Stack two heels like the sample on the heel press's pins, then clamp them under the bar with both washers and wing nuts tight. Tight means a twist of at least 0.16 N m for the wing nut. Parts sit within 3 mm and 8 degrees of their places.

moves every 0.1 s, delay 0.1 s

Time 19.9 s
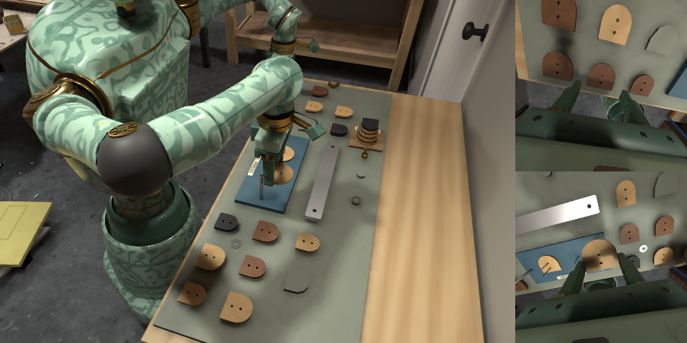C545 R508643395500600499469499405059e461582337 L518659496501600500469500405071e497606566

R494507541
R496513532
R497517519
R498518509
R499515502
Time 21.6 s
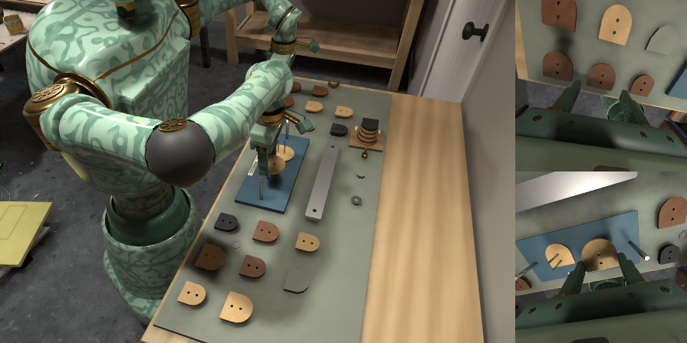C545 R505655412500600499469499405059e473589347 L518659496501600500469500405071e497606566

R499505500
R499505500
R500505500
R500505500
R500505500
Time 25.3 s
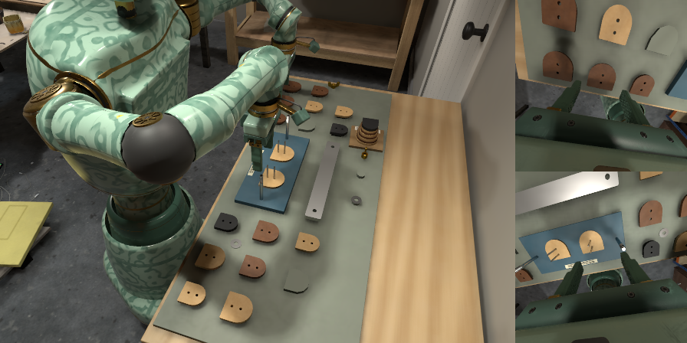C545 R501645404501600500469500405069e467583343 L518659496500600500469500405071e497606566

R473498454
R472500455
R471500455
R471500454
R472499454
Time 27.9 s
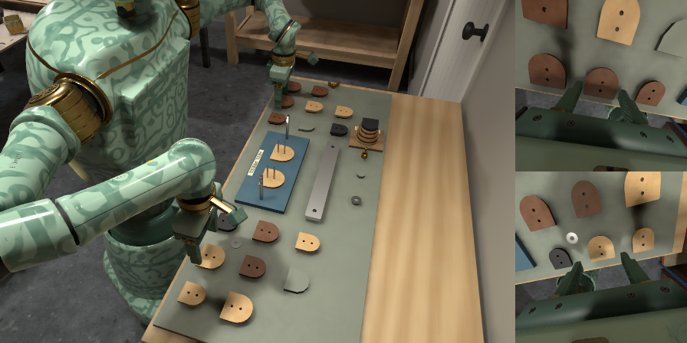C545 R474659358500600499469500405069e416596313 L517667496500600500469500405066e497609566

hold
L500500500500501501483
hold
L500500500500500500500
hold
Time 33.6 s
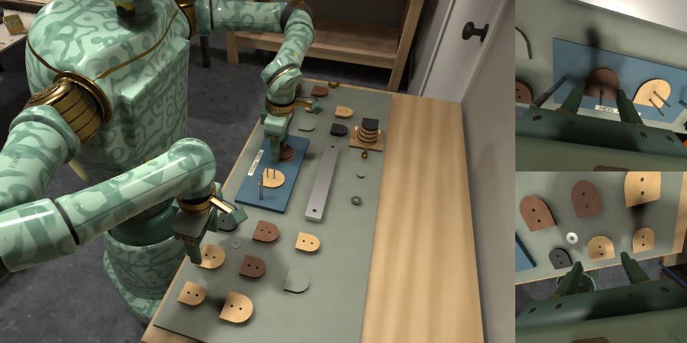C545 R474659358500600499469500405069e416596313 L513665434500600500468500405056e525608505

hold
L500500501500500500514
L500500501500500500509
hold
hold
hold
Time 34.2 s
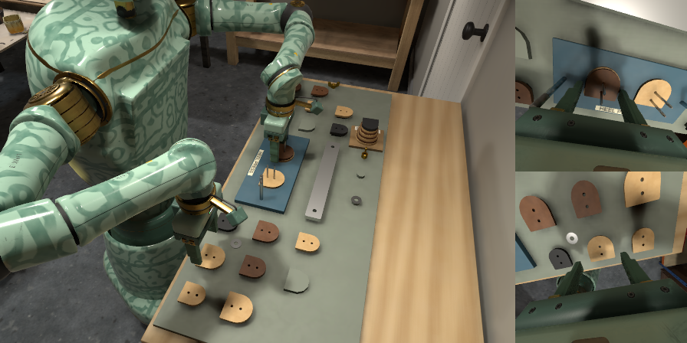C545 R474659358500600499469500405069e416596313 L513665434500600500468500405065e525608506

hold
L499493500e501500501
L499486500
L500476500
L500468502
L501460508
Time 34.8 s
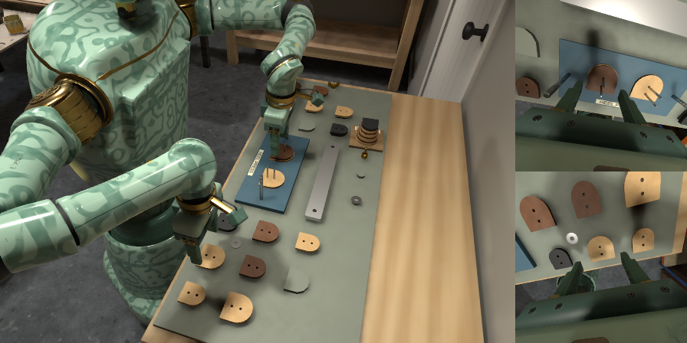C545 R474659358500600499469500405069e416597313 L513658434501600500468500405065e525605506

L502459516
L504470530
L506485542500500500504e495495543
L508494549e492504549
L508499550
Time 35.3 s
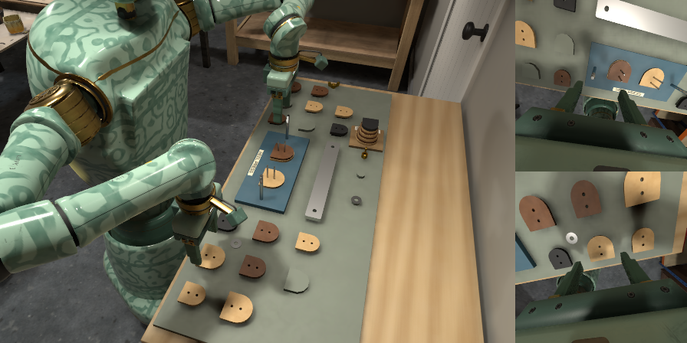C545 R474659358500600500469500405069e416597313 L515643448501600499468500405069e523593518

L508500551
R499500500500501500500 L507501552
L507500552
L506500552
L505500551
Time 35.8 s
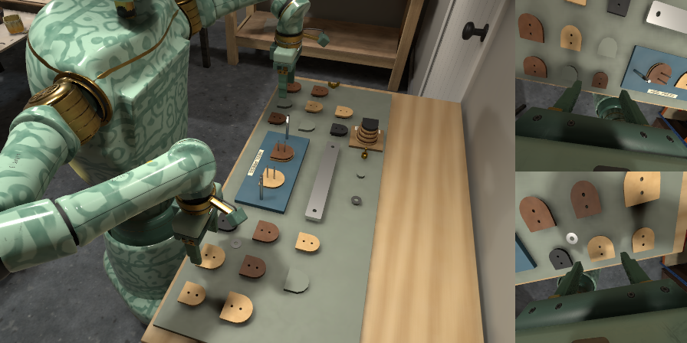C545 R474659358500600500468500405069e416596313 L520643475501600499468499405069e514596545

L505500551501499500505
L506501552
L506502553
L506503552501500501497
L506507549
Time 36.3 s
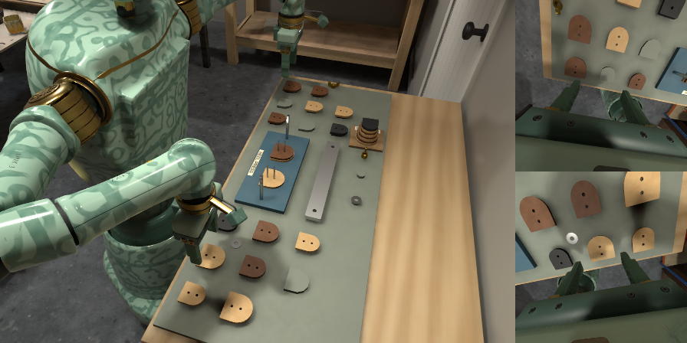C545 R474659358500600500468500405069e416596313 L523643503501600499469499405071e495600567

L505518537501500500500
L503528525
R500500500 L501529513
L500524505
L500516502
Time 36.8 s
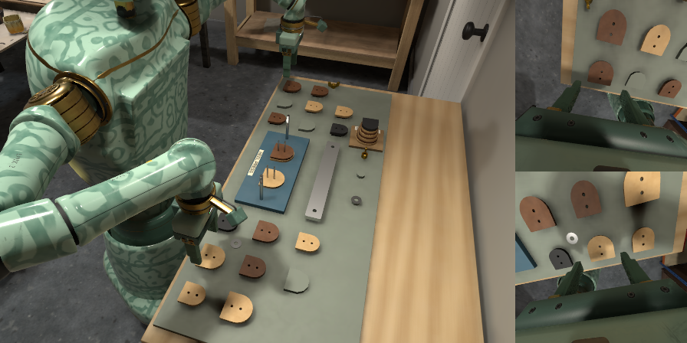C545 R474659358500600500468500405069e416596313 L524654517500600500469500405071e482604576

L500510501
L500505500
L499502500
hold
hold
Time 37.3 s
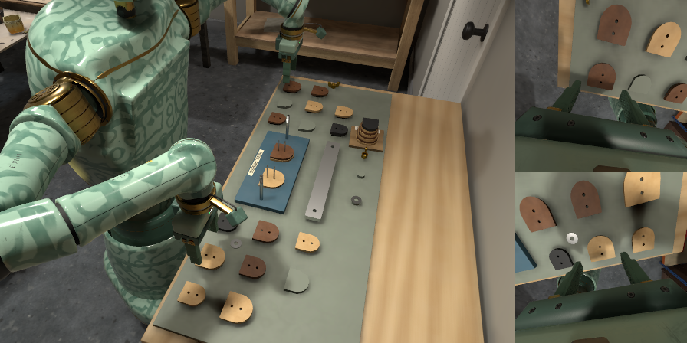C545 R474659358500600500468500405069e416596313 L524659517500600500469500405071e481605576

hold
L500505499500500500497
L500511499500500500495
L500515500500500500505
L500515500
L500513500
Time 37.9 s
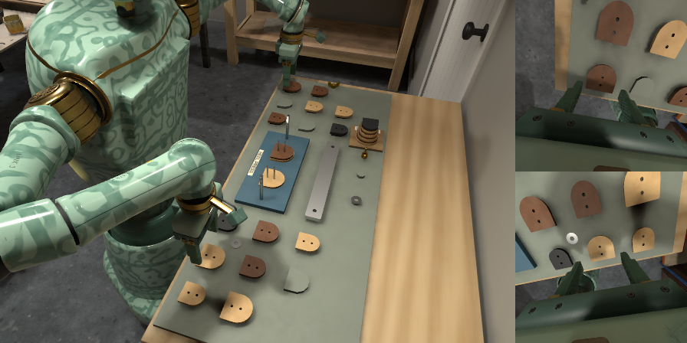C545 R474659358500600500468500405069e416596313 L525663517500600500469500405066e482606576

L500511501
L500507501
L500503500
L500501500
hold
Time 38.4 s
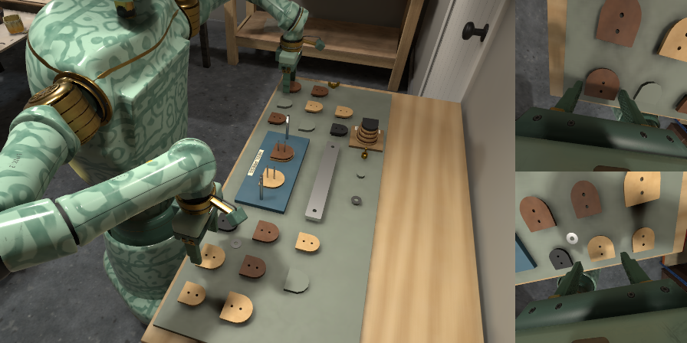C545 R474659358500600500468500405069e416596313 L525668517500600500469500405066e482607576

hold
L500499500500500500483
hold
hold
hold
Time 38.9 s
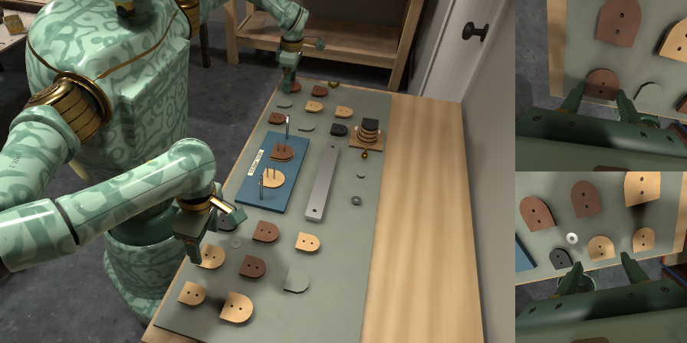C545 R474659358500600500468500405069e416596313 L525668517500600500469500405056e482607576

L499500500
hold
L499500500500500500490
hold
L500500500
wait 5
L501500500
hold
hold
hold
L499494501
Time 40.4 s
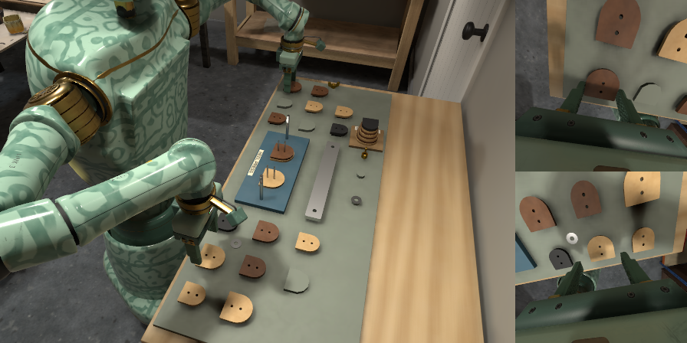C545 R474659358500600500468500405069e416596313 L525668517500600500469500405056e482607576

L500486501
L500476500
L500467499
L499458498
L497455495
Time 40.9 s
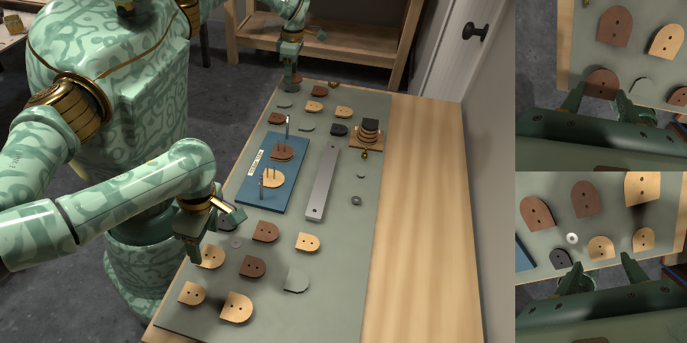C545 R474659358500600500468500405069e416596313 L525660517501600500469500405056e482605576

L495464480
L493477463
L492489453
L491495450
L491498450
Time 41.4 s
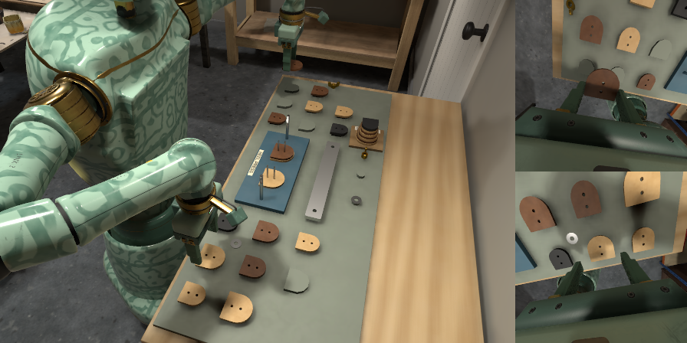C545 R474659358500600499468500405069e416596313 L523643504501600501469501405056e493602569

L491499449e535489464
L491500449499499501500
L491500450
L490500450499500500500
L489500449
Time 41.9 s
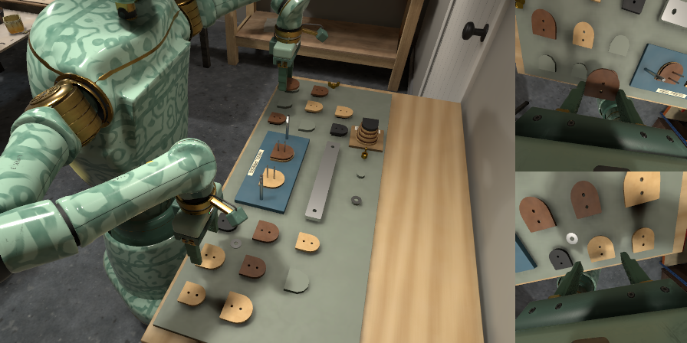C545 R474659358500600499468500405069e416597313 L518642477500600501470501405056e512596548

L489499448
L490499448e517497449
L490500449
L490502449
L491502448
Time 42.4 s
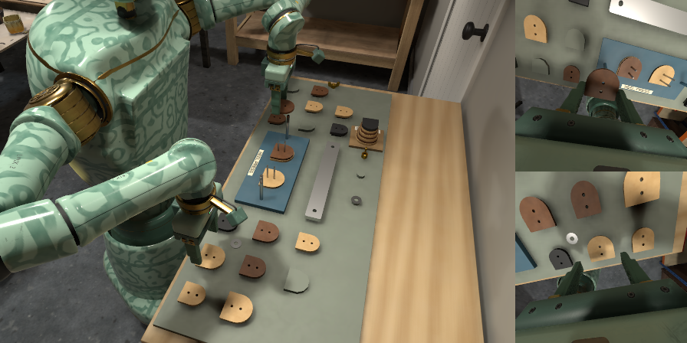C545 R474659358500600499468500405069e416597313 L513642452500600501469501405056e523593521

L491500448e502500449
L490499449e498501450
L490501450e495502452
L492506455
L494514463
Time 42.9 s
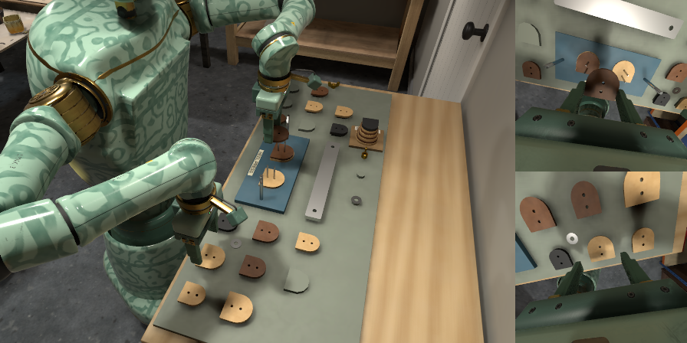C545 R474659358500600499468500405069e416597313 L508643422500600501469501405056e523592493

L496518477
L497520490
L499516497
L500510499
L500505500
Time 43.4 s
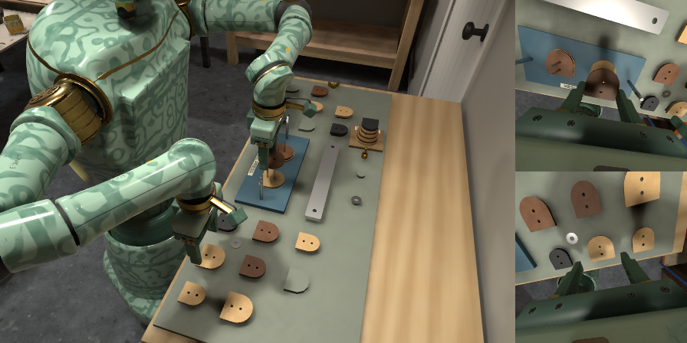C545 R474659358500600500468500405069e416597313 L506651411500600500469500405056e521597482

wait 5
L499499500
hold
hold
hold
L500501500
L499503500
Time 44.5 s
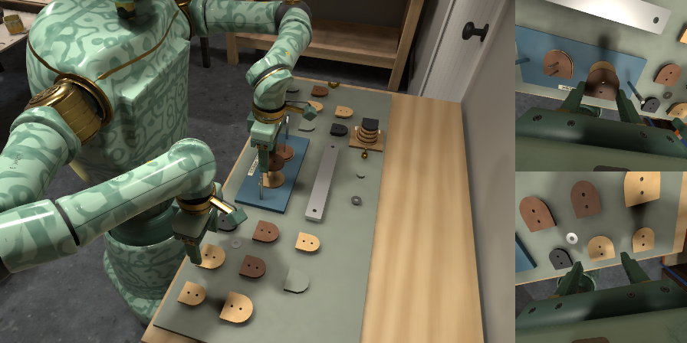C545 R474659358500600500468500405069e416597313 L506653411500600500469500405056e521598482

L499504500
L500505500500501499500
L500505500
L499505500
L499505500
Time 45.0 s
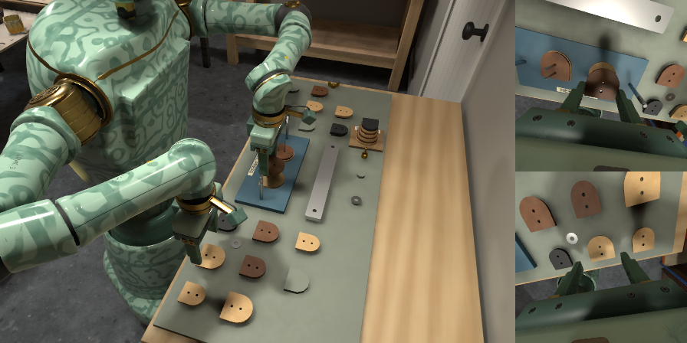C545 R474659358500600500468500405069e416597313 L506655411501600500468501405056e521600482

L499506501
L499506501
L499505500e501509501
L499505500e500508500
L499505500
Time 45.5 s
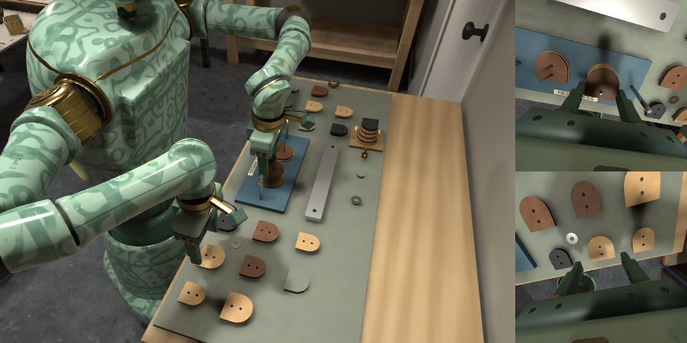C545 R474659358500600500468500405069e416597313 L506659411501600500468500405056e521603482

L500505501
L500505501
L499505500
L499505500
L499505500
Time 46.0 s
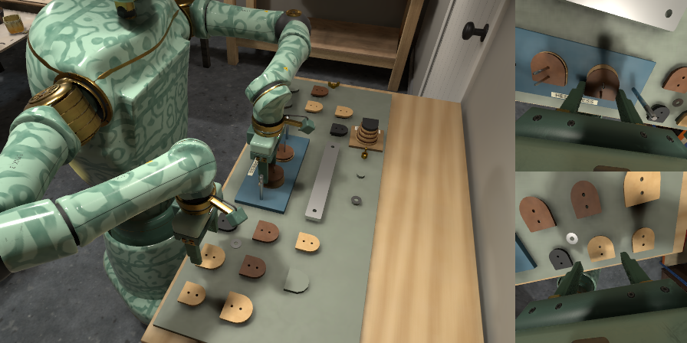C545 R474659358500600500468500405069e416597313 L506661411501600500468501405056e521605482

L500505501
L500505501
L500505501
L500504500
hold
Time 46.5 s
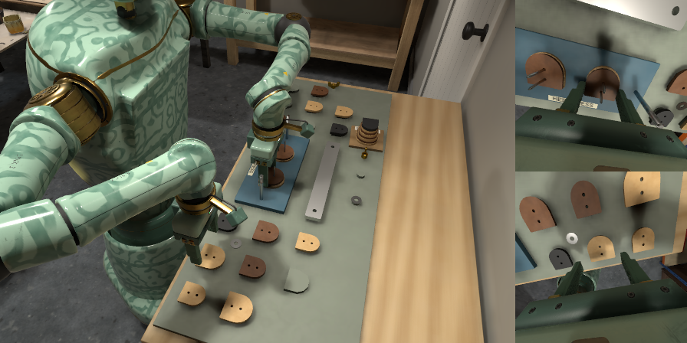C545 R474659358500600500468500405069e416597313 L506664411501600500468500405056e521607482

hold
hold
L499500501500500500514
L499500501500500500509
hold
L500499500
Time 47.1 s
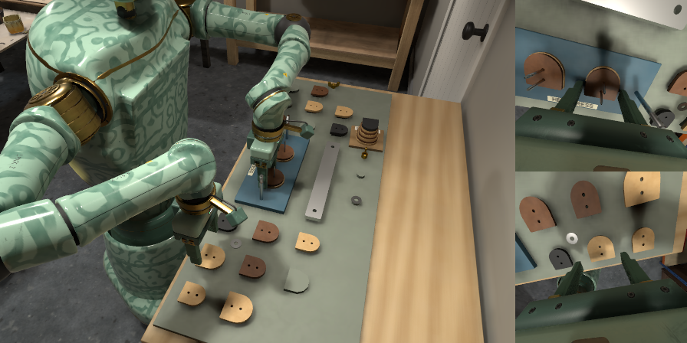C545 R474659358500600500468500405069e416597313 L506665411501600500468500405065e521607482

hold
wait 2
L500493500
L500485500
L499475500
L499467502
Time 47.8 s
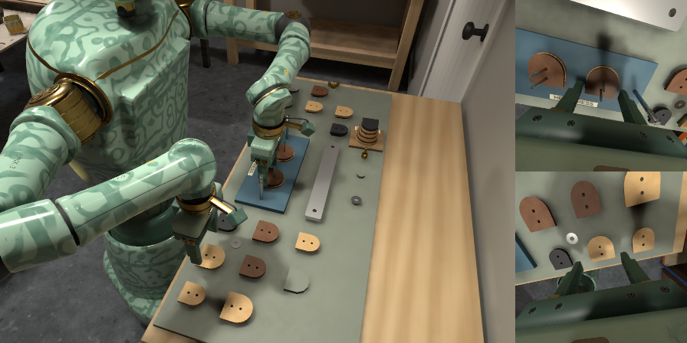C545 R474659358500600500468500405069e416597313 L506663411501600500468500405065e521605482

L502460508e501475509
L506460517
L512472531
L517486542
L520495548
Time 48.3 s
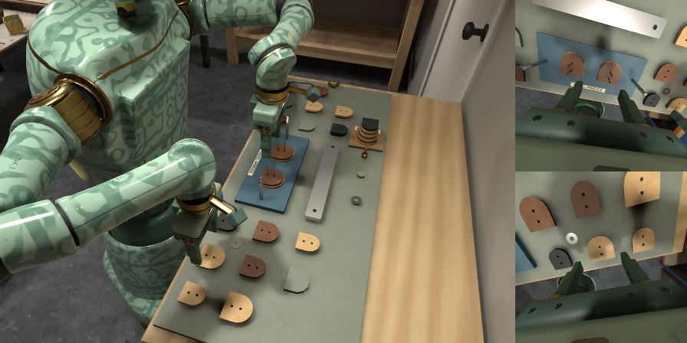C545 R474659358500600500468500405069e416597313 L508644418501600500468500405065e522593490

L520499549e504506550
L520501549
L521501549
L521501549
L520500548
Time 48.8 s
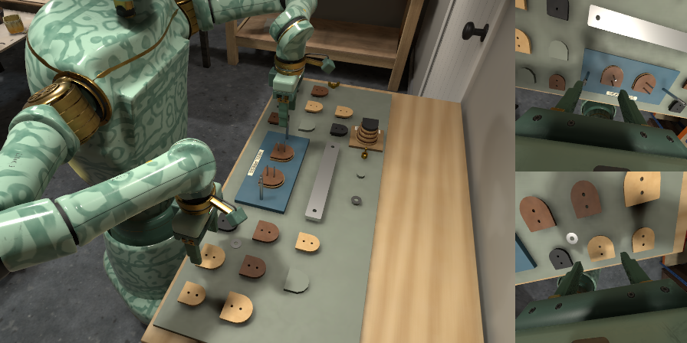C545 R474659358500600500468500405069e416596313 L518643441501600499468500405065e523594516

L520500548e489509545
L519500548
L519500548
L519500548
L519501548
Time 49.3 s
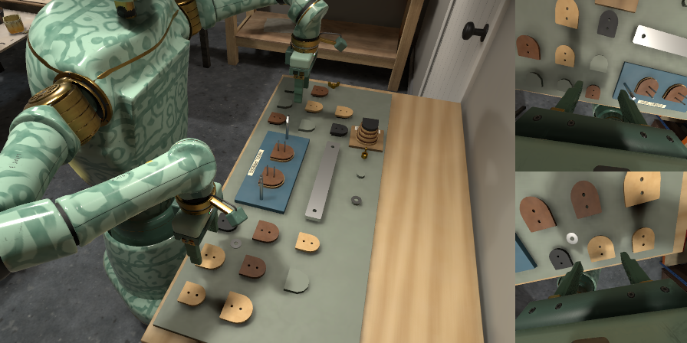C545 R474659358500600500468500405069e416596313 L530642469501600499468500405065e517598540

L519502548
L520501548
L520500548
L519502548
L518507546
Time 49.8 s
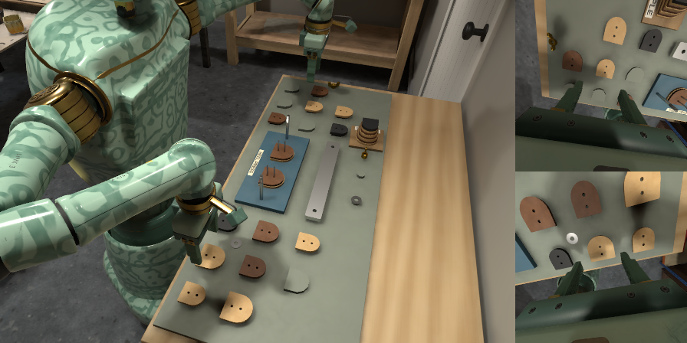C545 R474659358500600500468500405069e416596313 L540643494501600500468500405065e506601558

L514517535
L509526522
L504528510
L501525503
L499517501
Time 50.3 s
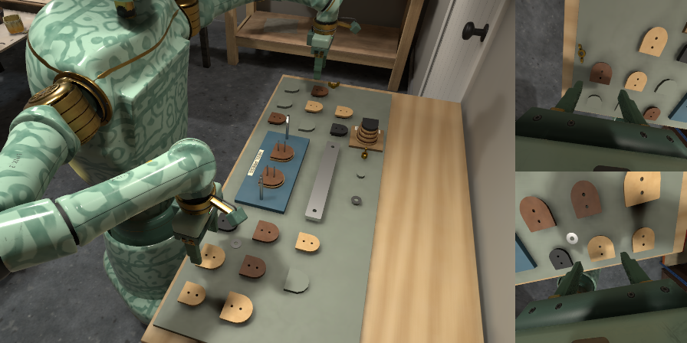C545 R474659358500600500468500405069e416596313 L547653510500600500468500405065e499606565

L499510500
L499505500
hold
hold
hold
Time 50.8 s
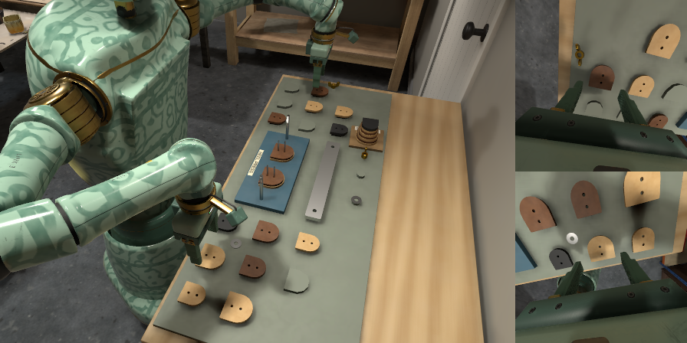C545 R474659358500600500468500405069e416596313 L547658510501600500468500405065e498608565

R499505499500500500496
R499511499500500500494
R499515499
R500516499
R500514499
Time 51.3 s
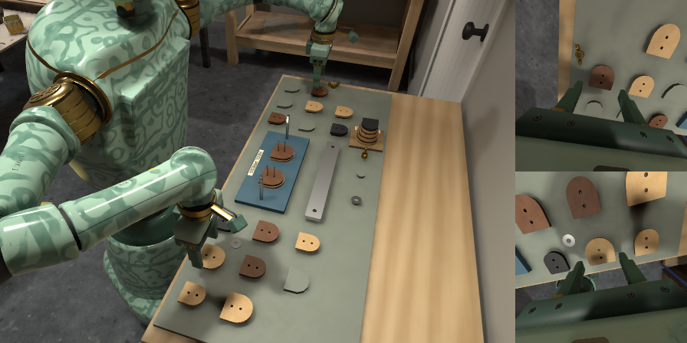C545 R473664357500600500468500405063e416598313 L547658510501600500468500405065e498608565

R500510500
R500506500 L499500500
R500504500
hold
hold
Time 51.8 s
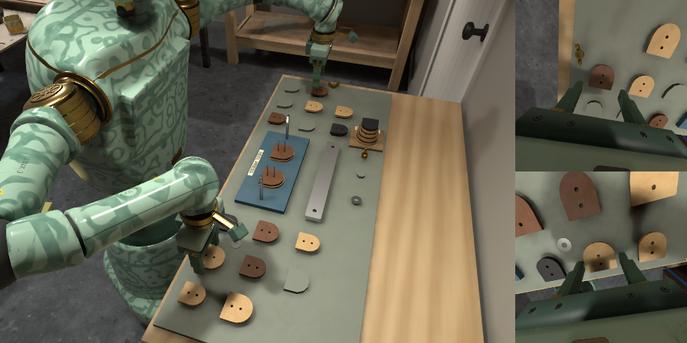C545 R474669357500600500468500405063e417600313 L546659510501600500468500405065e498608565

R499499500500500500483
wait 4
R500500500500500500490
hold
hold
R500493500
R499485500
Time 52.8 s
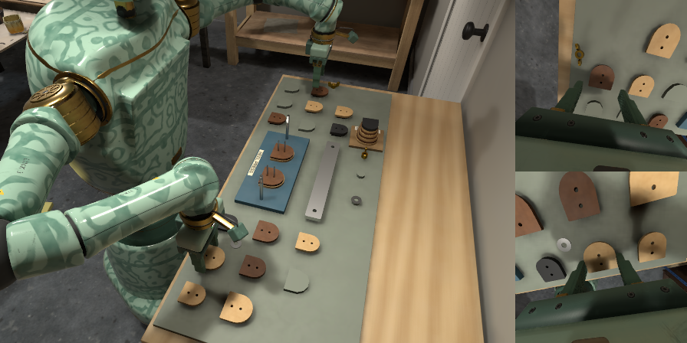C545 R474669357500600500468500405053e417600313 L546659510501600500468500405065e498608565

R499475500
R499466499
R500457501
R502454506e504480504
R510464521
